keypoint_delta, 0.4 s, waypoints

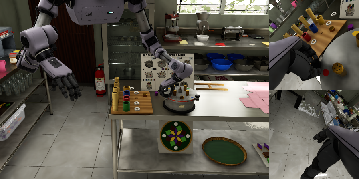R -264 392 812, 0 100 0, 89 0 -45, 96, tips 15 -12 123, 26 105 124, 5 106 125, -16 106 122, -40 102 103. L 212 686 1379, 0 100 0, 93 0 -36, 24, tips 15 -28 124, 22 -67 125, 5 -66 125, -12 -43 56, -28 -40 51. Base. Camera 806, 0 43 90, 100 0 0

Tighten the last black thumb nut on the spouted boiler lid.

R500500500t500500500i500500500r500500500 L499500499505500505493500497t500502500i500498500m500498500r500500500l500500500 B500500500
